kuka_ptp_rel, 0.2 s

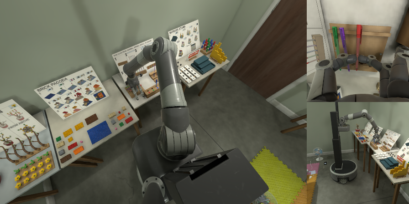R joints 21 68 32 85 140 -44 36, 687 11 798, 7 1 -100, -98 -17 -8, 1, tips 0 -14 157, 30 113 167, 0 10 160, -30 111 168. Torso joints 854. Base. Head -25 60. Camera 0 128 1707, 45 -21 -87, -42 -91 0

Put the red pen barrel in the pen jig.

PTP_REL {A1 0.02, A2 -0.08, A3 -0.04, A4 0.20, A5 -0.08, A6 0.13, A7 0.05}
GRIP(0.0)
SET_index({index_x 0.0, index_y -1.2, index_z 0.5})
SET_ring({ring_x 0.0, ring_y 0.9, ring_z -0.6})
